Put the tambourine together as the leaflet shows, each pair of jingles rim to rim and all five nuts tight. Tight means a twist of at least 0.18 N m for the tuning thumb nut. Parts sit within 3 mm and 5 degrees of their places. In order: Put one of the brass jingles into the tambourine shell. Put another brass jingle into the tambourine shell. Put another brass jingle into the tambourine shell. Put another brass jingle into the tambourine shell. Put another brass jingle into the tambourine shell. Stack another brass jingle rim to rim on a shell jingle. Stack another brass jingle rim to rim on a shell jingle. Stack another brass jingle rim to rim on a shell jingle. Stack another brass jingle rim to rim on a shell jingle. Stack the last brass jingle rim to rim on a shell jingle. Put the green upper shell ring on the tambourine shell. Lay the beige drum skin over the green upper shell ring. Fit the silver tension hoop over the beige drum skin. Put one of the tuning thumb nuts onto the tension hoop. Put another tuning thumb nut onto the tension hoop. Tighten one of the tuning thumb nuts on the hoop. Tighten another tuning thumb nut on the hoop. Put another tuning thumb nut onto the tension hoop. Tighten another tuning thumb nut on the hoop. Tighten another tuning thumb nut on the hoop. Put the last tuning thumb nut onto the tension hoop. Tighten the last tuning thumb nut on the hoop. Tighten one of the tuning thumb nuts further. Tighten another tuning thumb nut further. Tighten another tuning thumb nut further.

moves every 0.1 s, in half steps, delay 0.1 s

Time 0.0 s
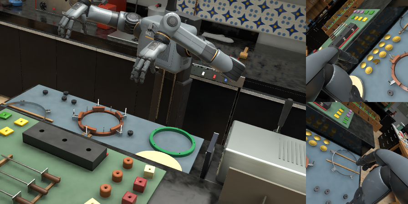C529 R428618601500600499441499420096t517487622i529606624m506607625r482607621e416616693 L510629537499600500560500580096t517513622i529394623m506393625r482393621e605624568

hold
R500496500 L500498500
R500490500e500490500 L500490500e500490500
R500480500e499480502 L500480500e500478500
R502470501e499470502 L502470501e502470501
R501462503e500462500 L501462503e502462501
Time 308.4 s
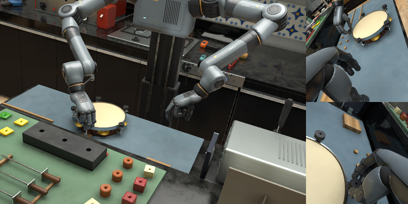C529 R457684520500600501555501417016t516530623i525564624m506562623r487540560e418606619 L551669528500600500599500516056t516489623i527417625m506417625r487460566e632564567

R502498496500536500500r500501498
R502498496498538499500t505527489i499485495m500490496r500501498
R502496495497536501500
R501498492497522501500t503525490i499488496m500491496r500501499
R501498494i499487496
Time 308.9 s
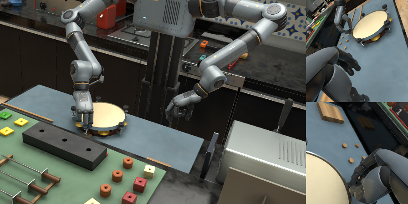C529 R457684520500600501529501404008t517535622i525561623m506558622r487541557e420612624 L551669528500600500599500516056t516489623i527417625m506417625r487460566e632564567

R501498494t503526489m500490496r500501499
Rt503525490m500491496
R499502497500500500500
hold
Ri499487496
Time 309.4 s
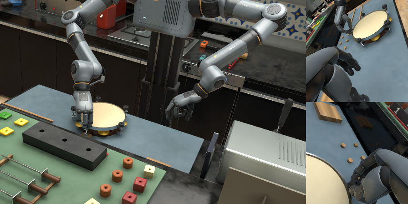C529 R457684520500600500528500404008t517535622i525561624m506558622r486543556e421613625 L551669528500600500599500516056t516489623i527417625m506417625r487460566e632564567

hold
R501500498m500491496
hold
Ri499486495m500490496
hold
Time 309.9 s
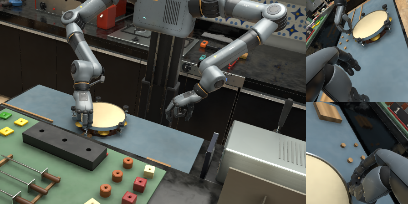C529 R457684520500600500528500404008t517535622i525561624m506558623r486543556e420613625 L551669528500600500599500516056t516489623i527417625m506417625r487460566e632564567

R501500498
hold
hold
hold
hold
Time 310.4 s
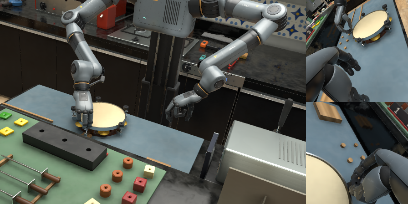C529 R457684520500600500528500404008t517535622i525561624m506557623r486543556e420613625 L551669528500600500599500516056t516489623i527417625m506417625r487460566e632564567

R502500496500490500500t501514496i499492498m500495498r500500501
R501498494500482500500t500501500i500499500m500501500
R501498494500482500500t500498500i500502500m500503500r500499502
R500498496500482500500t500501500i500500499m500501500r500499502
R501498498500474500500t500501500i500501500m500502501r500499502
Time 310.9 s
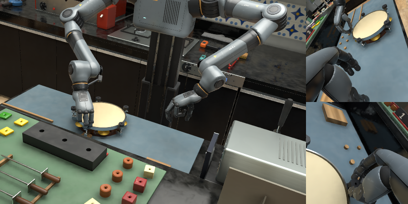C529 R457684520500600500540500409013t518531623i525562624m506559623r487542558e419610622 L551669528500600500599500516056t516489623i527417625m506417625r487460566e632564567

R502500501500464500500t499501499i500502500m500502500
R501502503501448498500t499495499i501508500m500509500r500499502
R499502502501436498500t499491499i501509500m500513500r500499504
R500500500501442498500t500492500i501506500m500512501r500499505
R502498501501456498500t500502501i500498500m500500501r500500506
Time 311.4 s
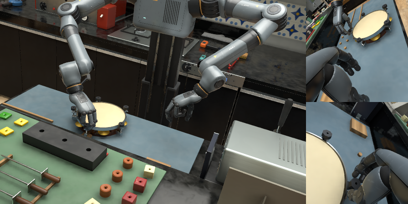C529 R457684519500600500575500434029t517524623i526570624m506570624r487540562e418603615 L551669527500600500599500516056t516489623i527417625m506417625r487460566e632564567

R502498501500474500500t500508501i499490500m500490501
Rt500511500i499489500m500489500
Rt500503500i500501500m500501500
Rt501511496i500499498m500501498r500500498
Rt503522492i499492496m500495496r500500497
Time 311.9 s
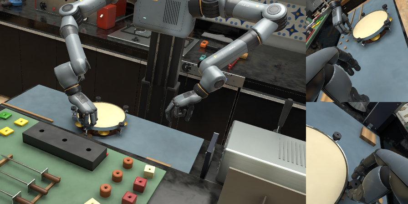C529 R458684520500600500584500447021t516528624i525566625m506565625r487540567e421602611 L551669528500600500599500516056t516489623i527417625m506417625r487460566e632564567

R501500498500502500500t504528489i499487496m500489495
R501498498500520500500i499487496r500500497
R501498498500540500500t504527489i499484495m500489496r500500497
R501498498500550500500r500500497
R501500498500550500500r500500497
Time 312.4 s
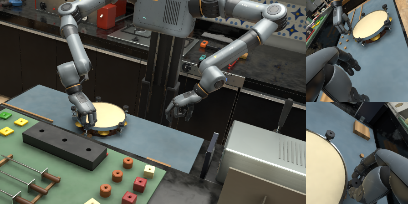C529 R457684520500600501568501427016t516531623i525565624m506563623r487541561e418602615 L551669528500600500599500516056t516489623i527417625m506417625r487460566e632564567

R501500498499550502500t504525491i499486496m500491497
R503500499499550502500t504528489i499485495m500490496r500501497
R503500497500552500500
R503498497498552499500t505527489i499484495m500490496r500501498
R503498497498552499500r500501499
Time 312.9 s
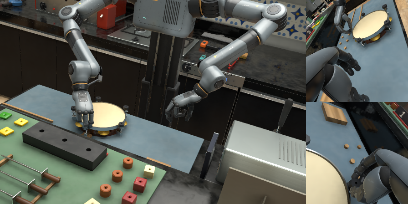C529 R457684520500600501532501405011t515534622i525562623m506561623r487541558e418608621 L551669528500600500599500516056t516489623i527417625m506417625r487460566e632564567

R503498497500550500500t506527489i499487496m500490496r500501499
R504498495499550502500
R504496495499552502500
R504496495499552502500t507524491m500493497
R505496494500548500500t507522492i499488496m500495497
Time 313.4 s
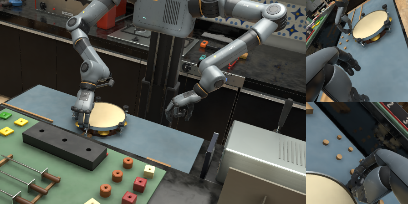C529 R457684520500600500483500401006t512537622i525562624m506556622r486543557e426620627 L551669528500600500599500516056t516489623i527417625m506417625r487460566e632564567

R503496493500530500500t507519494i499489497m500496499
R503496493500512500500t508517494i499490497m500498499
Rt508515496i499492498m500500501
R504498495t508512497i499494499m500502501
R501500498t508510498i500495499m500503501
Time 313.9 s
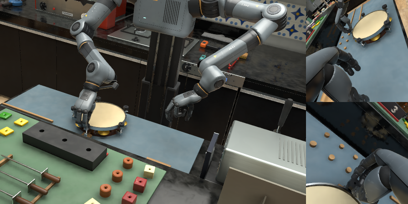C529 R457684520500600500465500406007t511535623i525562625m506555622r486543557e431624626 L551669528500600500599500516056t516489623i527417625m506417625r487460566e632564567

hold
Rt506512497m500501500
hold
Rt505511497
R504502495502494501500t503505499i500497499
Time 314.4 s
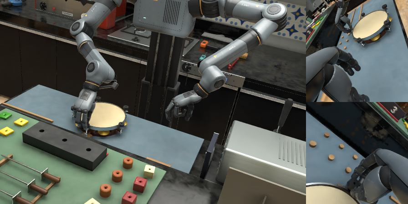C529 R457684520500600500465500406012t512532624i525564625m506557623r486543557e431624627 L551669528500600500599500516056t516489623i527417625m506417625r487460566e632564567

R507500494502484501500t500501500i500499500
R509498495500480500500t501500500i500501500m500501500
R509498495500482500500t501502500i500499500
R508500497501472498500t501501499i500500499m500502500
R508500497501456498500t501500499i500502499m500504500
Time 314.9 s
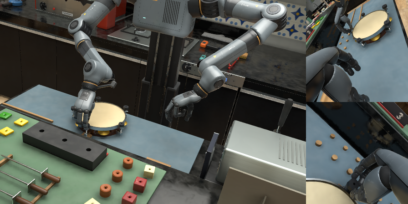C529 R457684520499600500479500402016t511529624i525565625m506558623r486543557e429623627 L551669528500600500599500516056t516489623i527417625m506417625r487460566e632564567

R509502500501436498500t503493499i501508499m500512501r500499503
R508502501501418498500t505491500i501509500m500516502r500499505
R501502503501414498500t507492499i500504500m500513501r500499505
R495500502501422498500t503498500m500503501r500499506
R490500502501430498500t501501500i500498500r500499505
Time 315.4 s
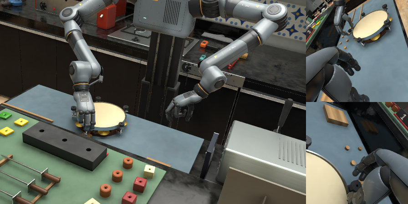C529 R458684519500600500550500414037t517520623i526572625m506574624r487541563e418605619 L551669527500600500599500516056t516489623i527417625m506417625r487460566e632564567

R492500503501434498500t499502501m500497500
R495500502502440501500r500500502 L498500499
R498500499501450498500t500502500i500497500m500497500 L498500499
R501500498501470498500t500508500i499492500m500492500
R502500501t500509500i499491500m500492500
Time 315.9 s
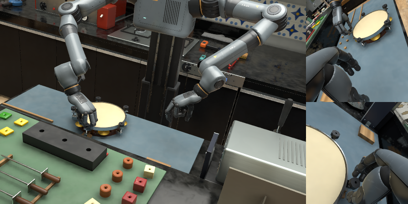C529 R457684519500600500585500447027t517524624i525568625m506568625r487541567e421601610 L551669527500600500599500516056t516489623i527417625m506417625r487460566e632564567

Rt501508498i500497499m500497499r500500499
Rt502515495i500494497m500496497r500500497 L501498503
R499500502t503525490i499488495m500492495
R502498501500504500500t503524491i499486496m500491496r500500497 L502500501
R502498501500520500500t503524491i499483495m500490496r500500497 L502500501
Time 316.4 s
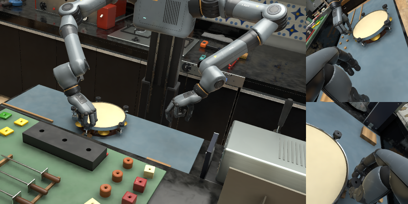C529 R457684519500600500585500447016t517532622i525567624m506563622r487541564e421601610 L551669527500600500599500516056t516489623i527417625m506417625r487460566e632564567

R502498501500538500500t503521493i499485496m500491498r500500497
R502498501500546500500t503516495i499488497m500494499r500500497
R500498500500548500500m500494498r500500497
R500500500500548500500i499489497
R503500499500546500500t505520493i499488496m500493497r500501498
